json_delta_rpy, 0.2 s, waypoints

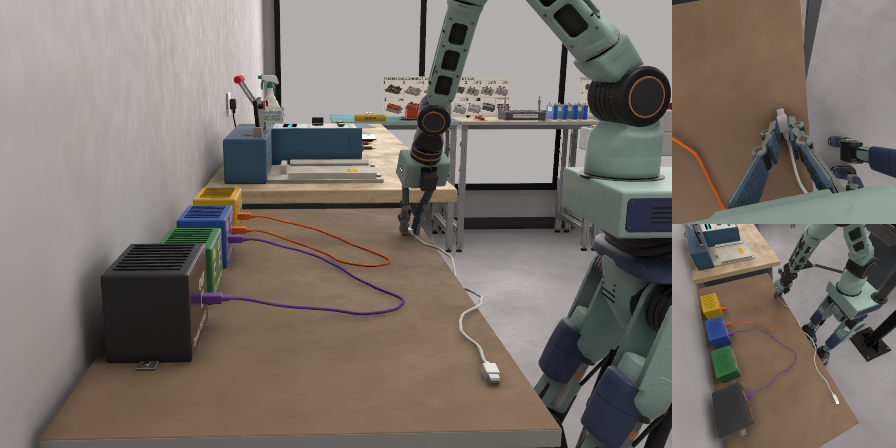R 384 -243 885, 9 -42 -90, -98 -21 0, 16. Base. Camera 607 1280 1244, -4 -97 -23, -100 4 0

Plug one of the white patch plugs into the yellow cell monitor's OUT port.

{"arm": {"position": {"x": -2.2, "y": 0.0, "z": 19.0}, "rotation": {"roll": 0.3, "pitch": 0.1, "yaw": 0.2}, "grip": 0.00}, "base": {"forward": -0.4, "left": 0.0, "turn_left": 0.0}}
